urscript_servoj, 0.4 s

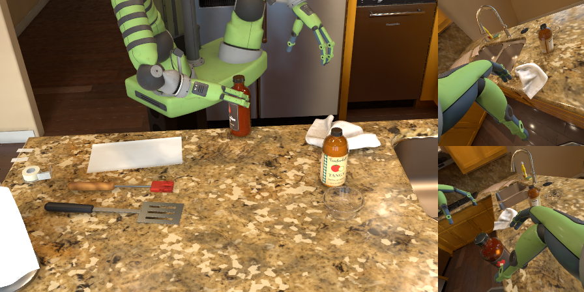R joints 14 8 -21 123 57 61 -69, 457 -298 163, -18 77 -62, 97 23 0, 113, tips 15 -23 143, 23 105 144, 6 105 144. L joints -47 18 -8 115 -56 42 74, 521 -8 211, 0 0 -100, -100 0 0, 118, tips 15 27 141, 23 -110 144, 6 -110 144. Torso joints 499. Camera 1411 -1212 878, -61 56 -56, 70 71 -6
servoj([0.2445, 0.1426, -0.3657, 2.1468, 0.9875, 1.0580, -1.2074]) # right
rq_move(12) # right
set_thumb([0.015, -0.023, 0.143]) # right
set_index([0.023, 0.105, 0.144]) # right
set_middle([0.006, 0.105, 0.144]) # right
servoj([-0.8128, 0.3136, -0.1359, 2.0033, -0.9851, 0.7374, 1.2994]) # left
rq_move(0) # left
set_thumb([0.015, 0.027, 0.141]) # left
set_index([0.023, -0.110, 0.144]) # left
set_middle([0.006, -0.110, 0.144]) # left
set_torso([0.499])

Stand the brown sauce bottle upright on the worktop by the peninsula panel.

servoj([0.2337, 0.1604, -0.3431, 2.2397, 1.0631, 0.9821, -1.3028]) # right
rq_move(44) # right
set_thumb([0.015, -0.010, 0.145]) # right
set_index([0.023, 0.095, 0.145]) # right
set_middle([0.006, 0.100, 0.144]) # right
